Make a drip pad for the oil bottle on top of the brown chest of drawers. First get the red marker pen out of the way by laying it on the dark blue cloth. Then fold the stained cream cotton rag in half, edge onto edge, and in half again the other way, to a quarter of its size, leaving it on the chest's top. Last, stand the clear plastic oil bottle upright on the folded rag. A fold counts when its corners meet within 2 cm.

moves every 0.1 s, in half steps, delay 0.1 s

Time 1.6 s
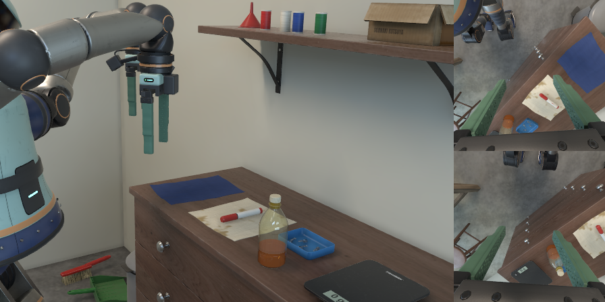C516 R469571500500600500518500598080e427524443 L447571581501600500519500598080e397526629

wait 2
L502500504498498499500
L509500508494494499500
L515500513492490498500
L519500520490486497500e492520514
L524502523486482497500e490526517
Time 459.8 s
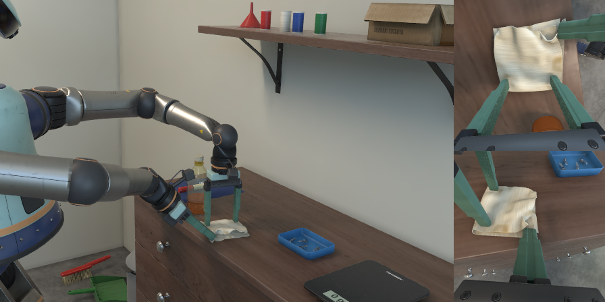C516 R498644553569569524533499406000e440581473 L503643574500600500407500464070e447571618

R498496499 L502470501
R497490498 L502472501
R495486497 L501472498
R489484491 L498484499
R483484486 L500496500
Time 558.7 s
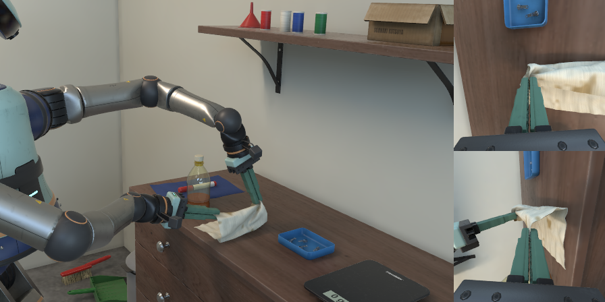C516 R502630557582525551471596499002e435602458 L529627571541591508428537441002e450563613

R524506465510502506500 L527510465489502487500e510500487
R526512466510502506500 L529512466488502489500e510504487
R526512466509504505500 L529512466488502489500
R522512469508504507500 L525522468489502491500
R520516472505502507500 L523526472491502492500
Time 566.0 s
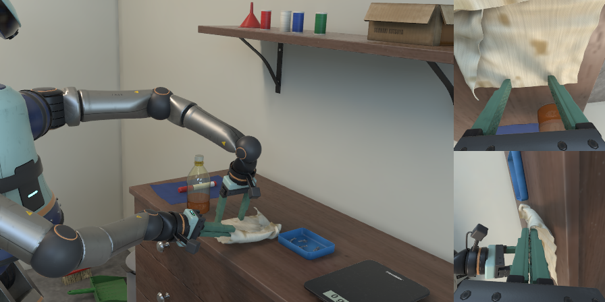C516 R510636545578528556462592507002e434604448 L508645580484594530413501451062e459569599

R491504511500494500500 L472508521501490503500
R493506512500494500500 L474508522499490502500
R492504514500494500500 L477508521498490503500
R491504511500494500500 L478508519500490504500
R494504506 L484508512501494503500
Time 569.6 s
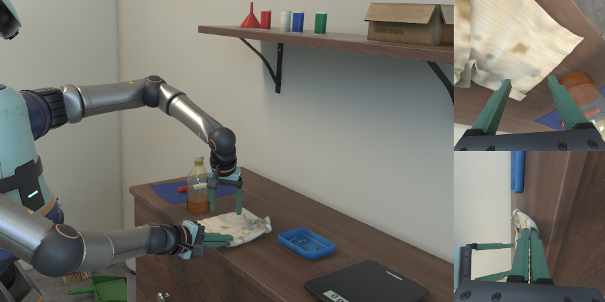C516 R509642546574528561476596485002e434603449 L507639582510593536404499528062e453562610

L510504494501536498500
L510504494501536498500
L510504494503534499500
L510504494504534498500
L508506493501536498500
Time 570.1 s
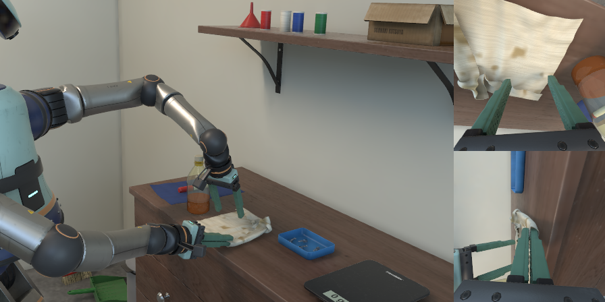C516 R509642546574528561476596485002e434603449 L509639581523592532419500559062e450562613

L507506495501534498500
L506504497501526498500e493494508
L504502498500514500500
L503500499
hold
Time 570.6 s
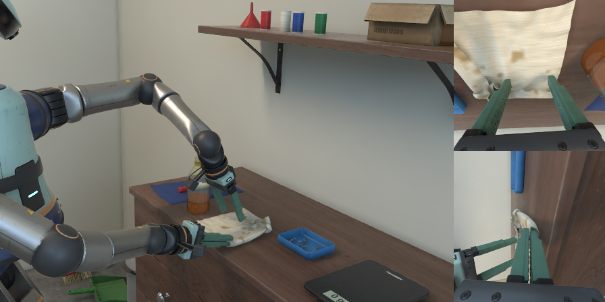C516 R509642546574528561476596485002e434604449 L511640579532591526437499578062e448562616

hold
L502504504493500508488
L506508510487500515500
L507510516482500520500
L507510516482500520500
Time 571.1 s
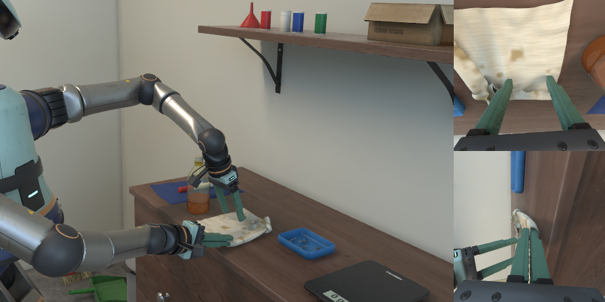C516 R509642546574528561476596485002e434603449 L512642581525595520438500578050e448563616

L508510514482500520500
L507510511481500521500
L507510508482500520500
L506508506487500515500
L503504502492502509500
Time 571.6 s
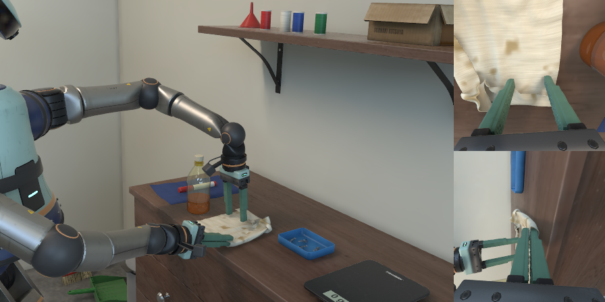C516 R509642546574528561476596485002e434603449 L514644584507600505437501578050e449566615

hold
hold
L508502509503498499500
L518504517
L520504518
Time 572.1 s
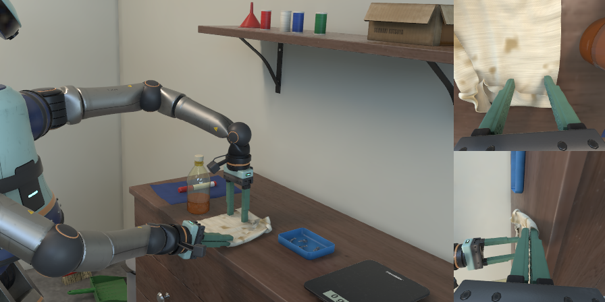C516 R509642546574528561476596485002e434603449 L515645586503600502438500578050e451567613

L521500516
L522500517501500498500
L522500517
L521500516501500498500
L521500516
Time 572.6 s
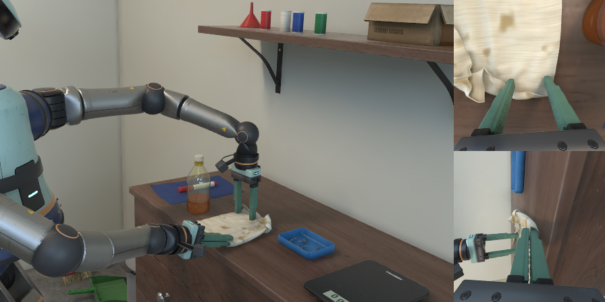C516 R509642546574528561476596485002e434603449 L520645590503600503437500578050e452568611

L522502517503498499500
L521502516
L513500510501500498500
hold
hold
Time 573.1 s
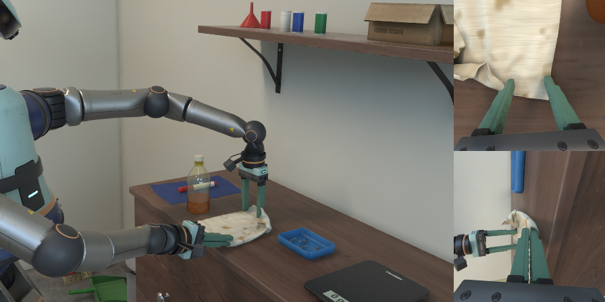C516 R509642546574528561476596485002e434603449 L525645594504600504437500578050e455569607

hold
hold
hold
hold
hold
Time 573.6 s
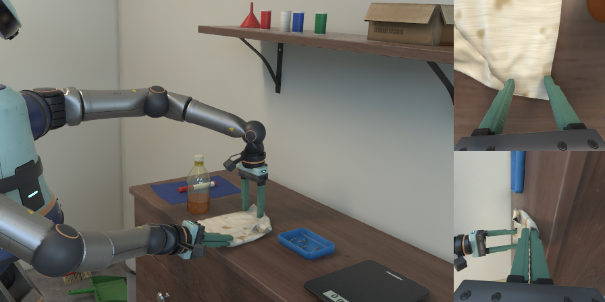C516 R509642546574528561476596485002e434604449 L525645594504600504437500578050e455569607

hold
hold
L500496500500500500486
L501478498
L500458496
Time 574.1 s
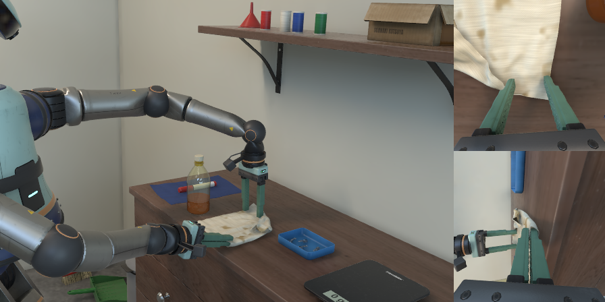C516 R509642546574528561476596485002e434604449 L525643594505600504437500578040e454568608

L500452488499492497500
L499460486500482496500
L498474483501474494500
L499486481502470492500
L500492479503468490500
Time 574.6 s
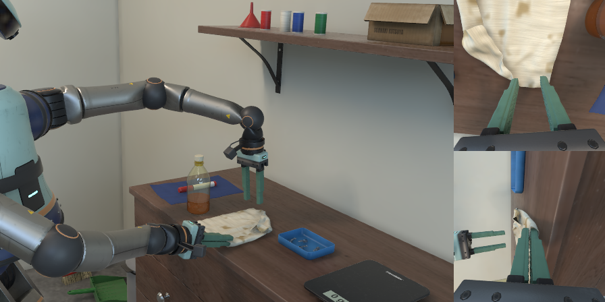C516 R509642546574528561476596485002e434604449 L525634590508599506426502568036e453564610

L500492479501466489500
L499492481501466489500e500484500
L499492481503466490500
L498492478502466492500
L498492478500468491500
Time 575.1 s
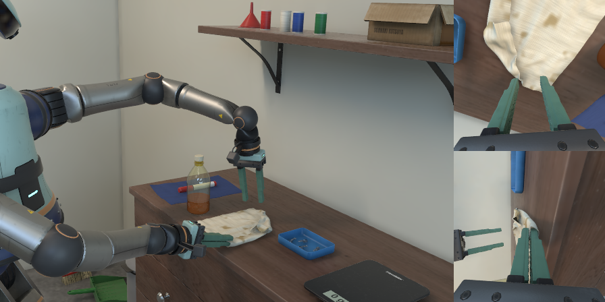C516 R509642546574528561476596485002e434603449 L525631584516598512408510538036e453560610

L498492478501468489500
L500494479503466490500
L500494479503466490500
L497496480503466490500
L497498480501468489500
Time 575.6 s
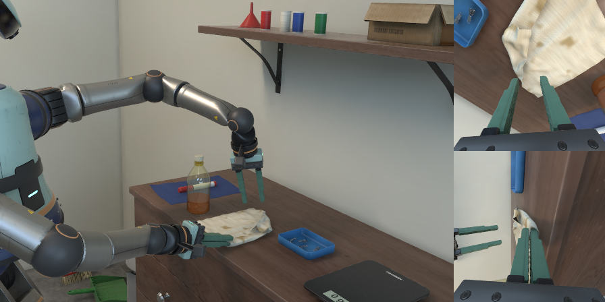C516 R509642546574528561476596485002e434603449 L524629579521596519402519511036e454558607

L498498478499468486500
L499498481498470483500
L497500480497472480500
L497502480497472480500
L498502483497472480500
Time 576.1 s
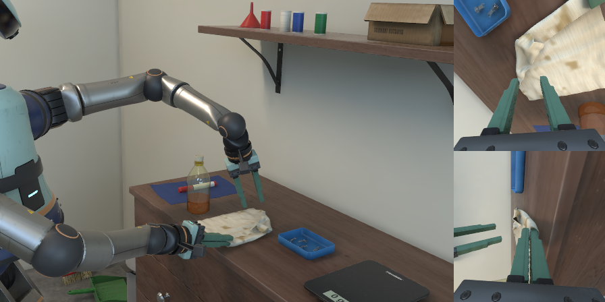C516 R509642546574528561476596485002e434603449 L524629573530592526409536481036e455557605

L499504481497472480500
L497504480497472480500
L496506482497470480500
L496506482497470480500e508496482
L497506480497472480500
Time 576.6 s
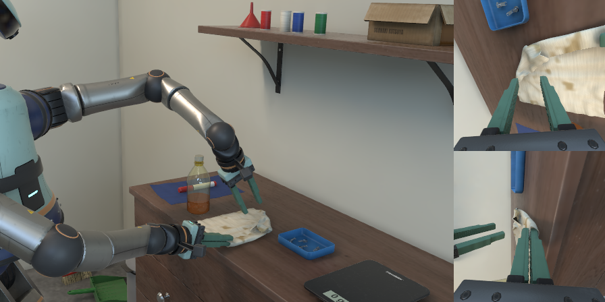C516 R509642546574528561476596485002e434603449 L523630568539586532424550459036e456558603

L497504480497472480500
L496506482497472480500
L497504480497472480500
L497504480497472480500
L499506481497472480500
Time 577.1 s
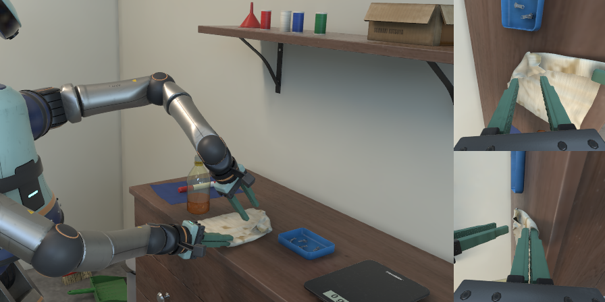C516 R509642546574528561476596485002e434603449 L522631562546578542451562439036e460559595

L498506483496470479500
L497508485497474480500
L499522490501482487500
L502532497499492493500
L500522500
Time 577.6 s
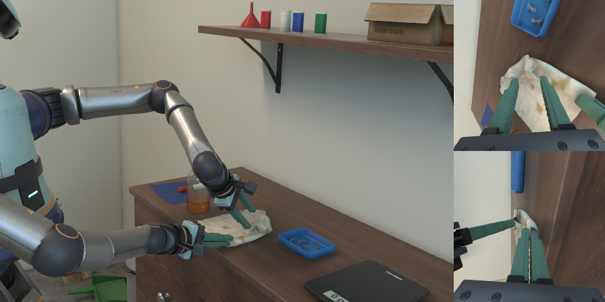C516 R509642546574528561476596485002e434603449 L522634559548572549473566430036e462562588

L499508502500500500500
hold
hold
L505504503498500496500
L509508508493500492500
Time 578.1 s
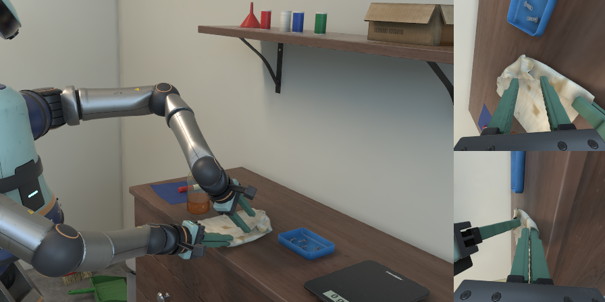C516 R509642546574528561476596485002e434603449 L522637559549572549474566429036e462564588

L510510510493500489500
L511508509493500489500
L512506511
L511504513
L510502515
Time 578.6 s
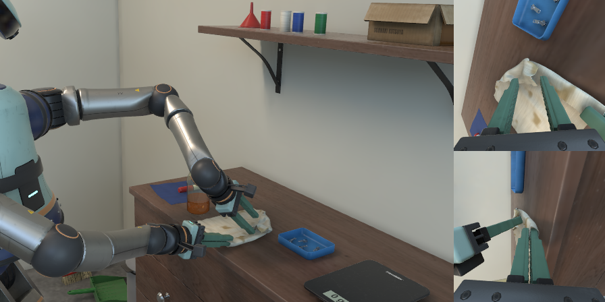C516 R509642546574528561476596485002e434603449 L525638562554571545478563426036e461565591

L508502514
L508502514
L507504513
L505502507
hold
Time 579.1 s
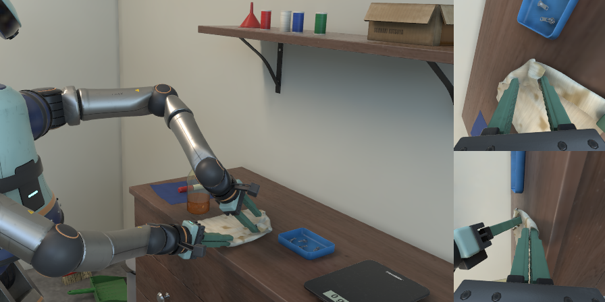C516 R509642546574528561476596485002e434603449 L527639565554571545478564426036e461566593

L500500500
hold
L500500500500498500464
L499502497
L498506495
L499506493
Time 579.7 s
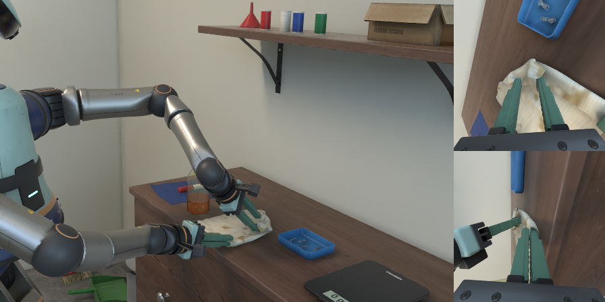C516 R509642546574528561476596485002e434603449 L527639565554571545479563426022e461566593

L499506493
L498508492
L498508495
L499504497
hold
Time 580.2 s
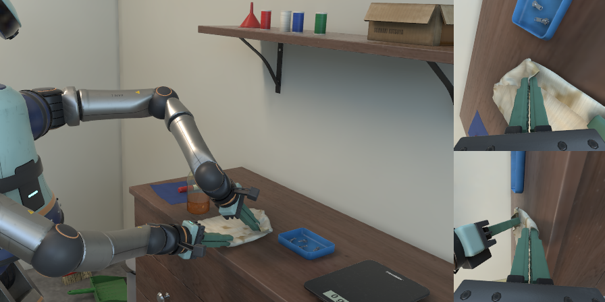C516 R509642546574528561476596485002e434603449 L526641563554571545479563426002e462567591

hold
L505488503502514505500
L511476509504526509500
L515472511505532512500e487470532
L516474509504534514500
L514482508503534511500
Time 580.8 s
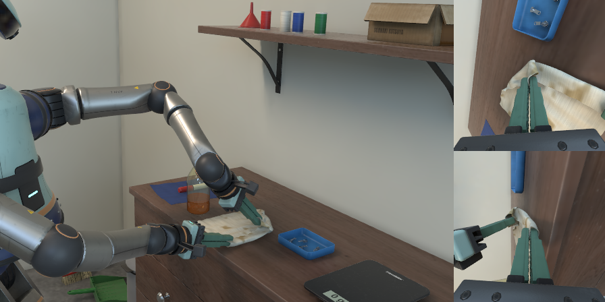C516 R509642546574528561476596486002e434604449 L529636564557574537461564434002e459561598

L512490507502534508500
L512492507503536506500
L513492505503536506500
L513494505502536508500
L513494505502536508500
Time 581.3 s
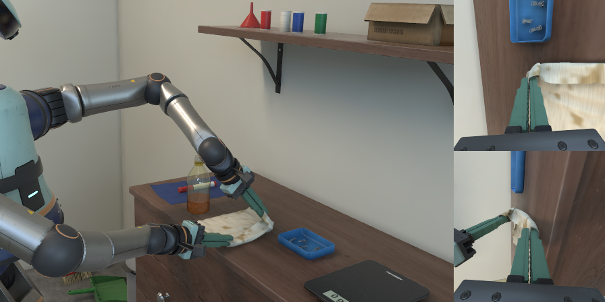C516 R509642546574528561476596485002e434604449 L531633566560577522439562451002e455560605

L514494508502536505500
L514494508502536505500e486492520
L512496507503536506500
R501506498 L513496505503536506500
L513498505503536506500
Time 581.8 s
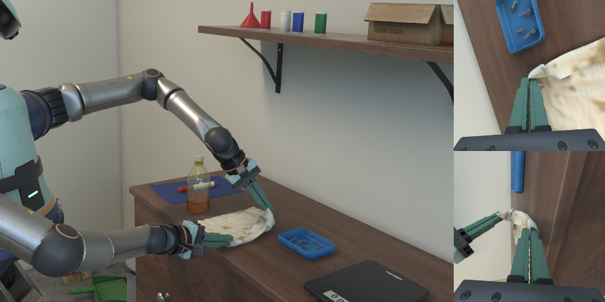C516 R509642546574528561476596485002e434604449 L535632568559581504422558476002e451558612

L511498504504538505500
L511500504505538503500
L511500504506536501500
L511500504506536501500
L511500504504538500500
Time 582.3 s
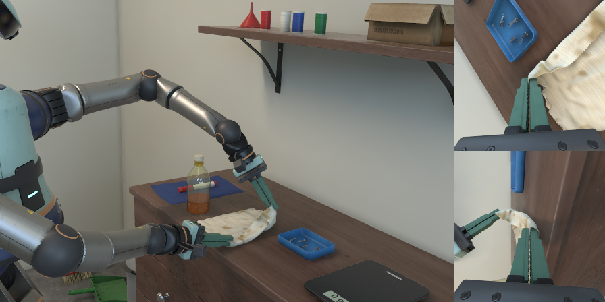C516 R509642546574528561476596486002e434604449 L538631569554583488417555507002e449559614

L511502504503536502500
L511502504506536501500
L510502503508538502500
L510502503506536501500
L510502503504534500500
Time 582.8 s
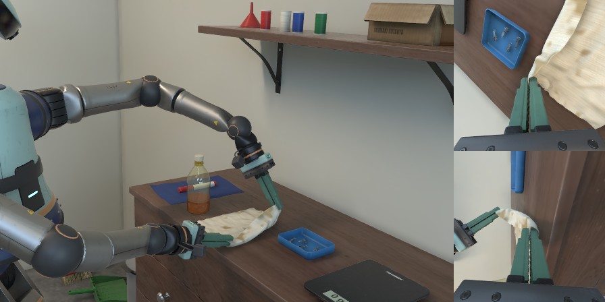C516 R509642546574528561476596486002e434604449 L541631570546585475423552537002e450564614

L510502503504530500500
L506502501502520501500
hold
hold
L500500500503500499500
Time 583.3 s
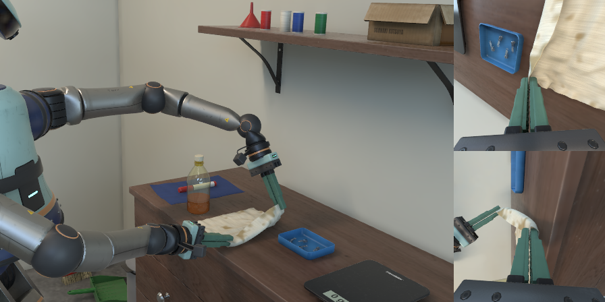C516 R509642546574528561476596486002e434604449 L543632571539586468433551554002e452567611

hold
L500500500500500500500
hold
hold
R497490505501502503500 L500494509500504500500
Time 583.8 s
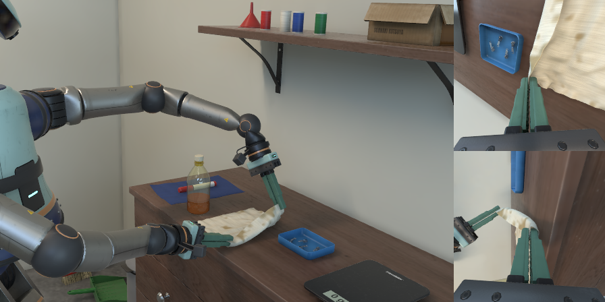C516 R509642546574528561476596486002e434604449 L542632571539586468433551554002e452567612

R493472512504504505500 L499486518500510500500
R488458521506504506500 L497482521502512501500
R485456522508506507500 L495484525502512501500
R482460524507506504500 L492484526501512503500
R479466529507506504500e508486518 L489488528502510504500
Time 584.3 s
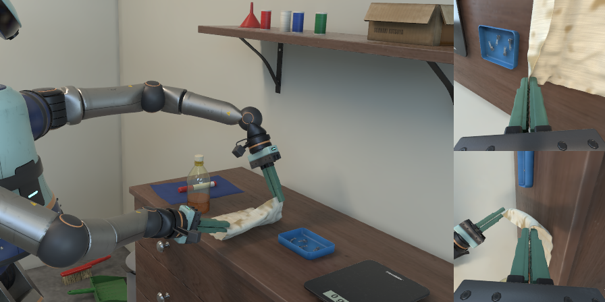C516 R506634550575528560471595491002e436599450 L542628576536587466437550560002e451567613

R476474535507506504500 L483492530505510503500
R474484538504508505500 L481498533505512503500
R473498540499506502500 L478510536506510506500
R471512539494504499500 L475520536508508509500e493494505
R473520535493504496500 L476526535509506508500
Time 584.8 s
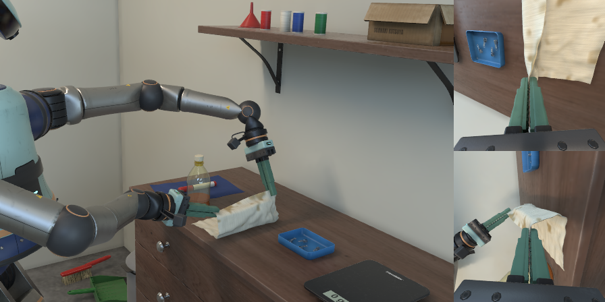C516 R499630560578529556468595495002e437598457 L537628585529590467441544568002e449566615

R476522535493504496500 L477528533509506508500
R476528535492504498500 L474532534511506509500
R475528532490502497500 L478532531511506509500
R476526530490502497500 L480530528509506508500
R481522526492502498500 L482526524508504507500
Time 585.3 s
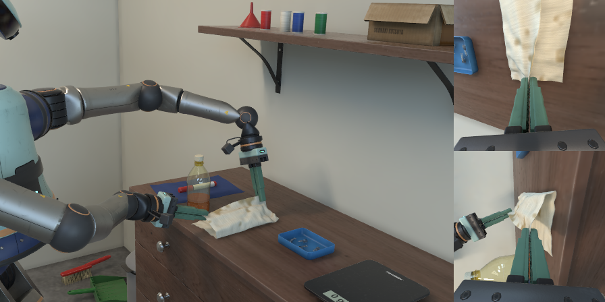C516 R492637570580530551471595489002e434602469 L530636594520594474442533575002e448567617

R489514515 L489514515505502503500
R496504502497500501500
L500500500502500501500
R500500500 L500500500
hold
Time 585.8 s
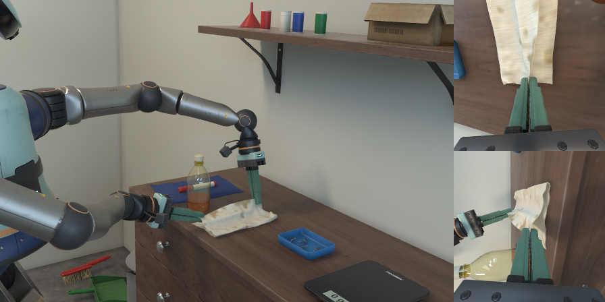C516 R490639572581531550472595486002e432604474 L528639597517596477442529577002e448568617

hold
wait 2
R497504505498498499500 L497504505498500499500
R495506509498496499500 L492510509495500497500
R494508510499494497500 L491512511495500497500
R497508510 L491510511496500495500
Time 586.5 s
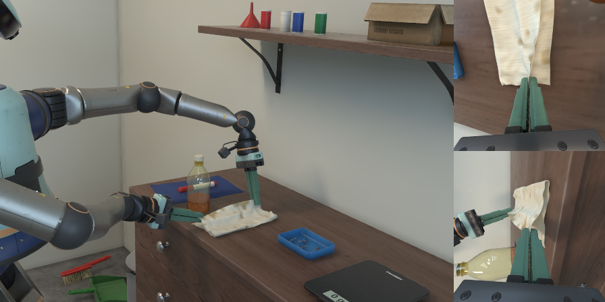C516 R489640574580531551473595485002e431604474 L527640598519595475443531576002e446568618

R498508508498496499500 L492512509494502494500
R495508509498494499500e502494504 L493512512494502494500
R496508507498496499500 L494512510491500495500
R497506505498498499500 L495510509491500495500
R498504503498498499500
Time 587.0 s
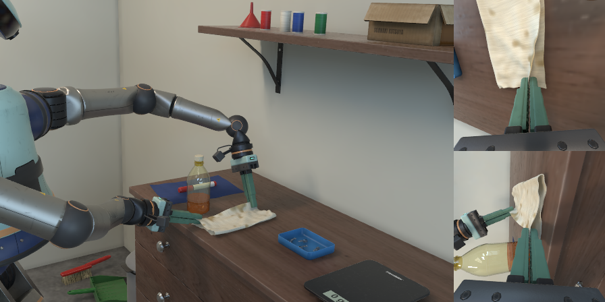C516 R488642576579531554475595483002e431604476 L525643601523592468445540574002e442571623

L499502502
hold
hold
R500502500
R500504500
R500504500
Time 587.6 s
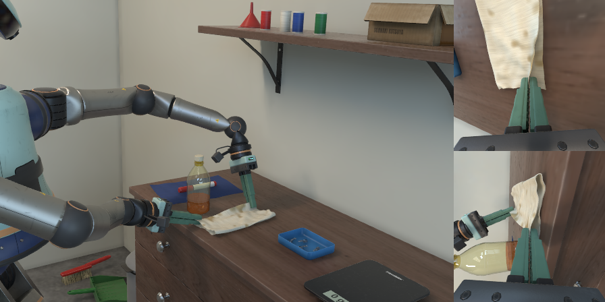C516 R488643576578530554475595483002e431604476 L525644601523592467445540573002e441571623

R498504499
hold
R500504500
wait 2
L500500500500500500512
hold
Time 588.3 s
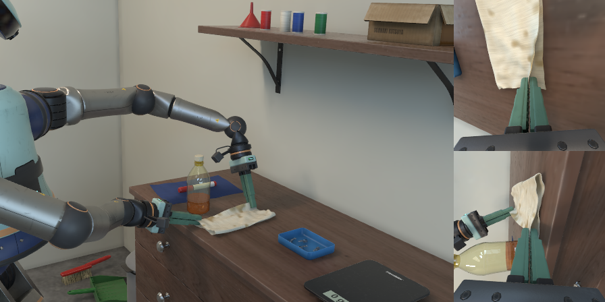C516 R488643576578530554475595483002e431604476 L525644601523592467445540574003e442571623

hold
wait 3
L500498500
L500496500
L499496502
L497496505
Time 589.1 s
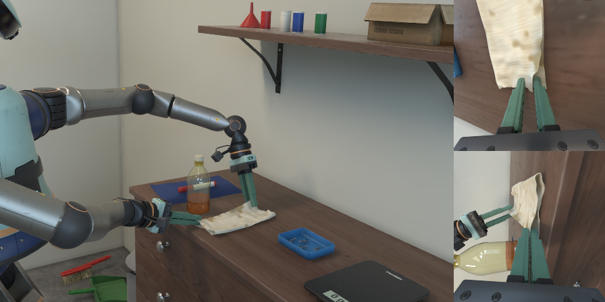C516 R488643576578530554475595483002e431604476 L525643601524592468445540574014e441571624

L496494507
L495490509
L492486509
L492482509
L492480509
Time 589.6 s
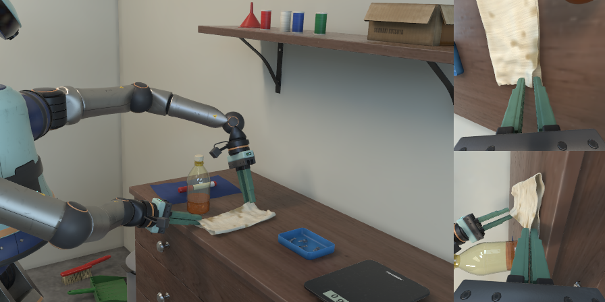C516 R488643576578530554475595483002e431604476 L523640603524592468445540574014e439570626

L493478508
L497476505
L499484502
hold
L500500500498500499500
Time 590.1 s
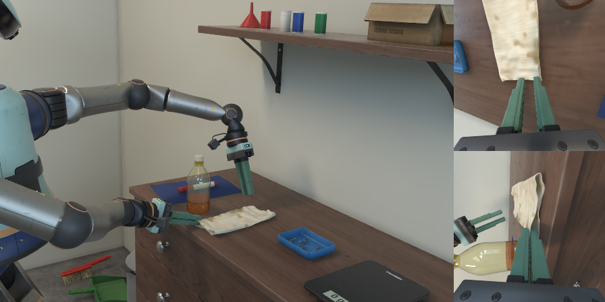C516 R488643576578530554475595483002e431604476 L522635604524592468445540574014e437568627

hold
hold
hold
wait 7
L494496483509500508526
L486494464518500513500
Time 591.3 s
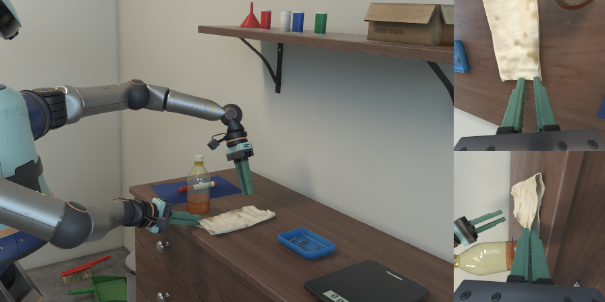C516 R488643576578530554475595483002e431604476 L522635604523592468445540573014e437568627

L477492451522500517500
L472496448524500518500
L463502443522498517500e522474478
L457510441517496514500
L453512441515496513500
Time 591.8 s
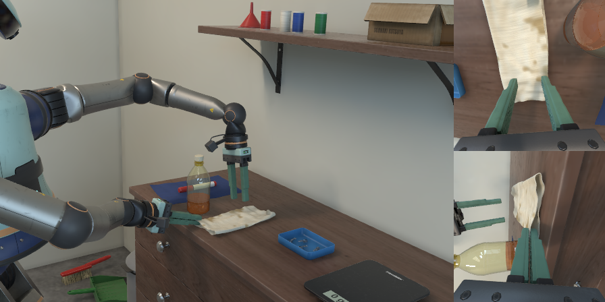C516 R488643576578530554475595483002e431604476 L513634588509599489440514578040e443562622

L453516441515498513500
L455524445512498511500
L458536453508498509500
L468540471
L484538484
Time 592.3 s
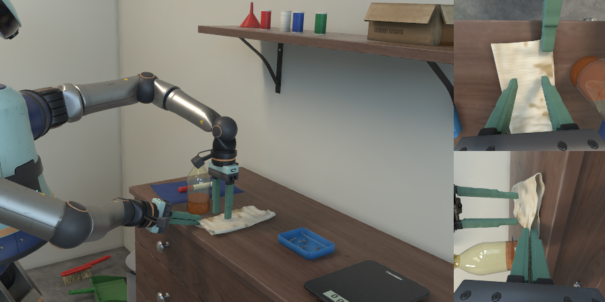C516 R488643576578530554475595483002e431604476 L502642575500600500437500578040e447562618

L494524494
L498508499500500500500
L500500500
hold
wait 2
L502504501
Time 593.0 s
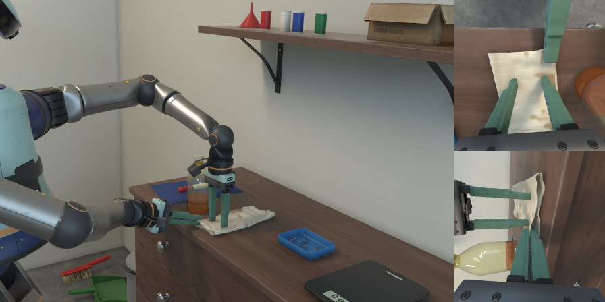C516 R488643576578530554475595483002e431604476 L501645575500600500437500578040e447563617

L502506501
L500506500
hold
hold
L500506500
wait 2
R500500500499500502510
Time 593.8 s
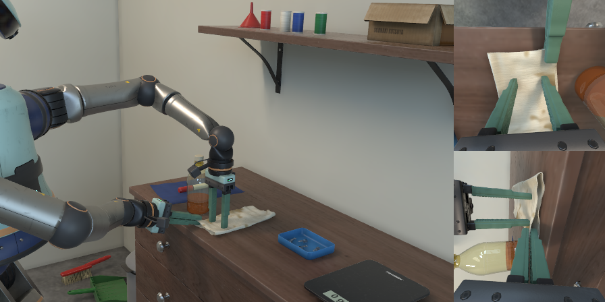C516 R488643576578530554475595483002e431604476 L501645575500600500437500578040e447563617

R500496500499500502509
R500496500
R501498498
hold
hold
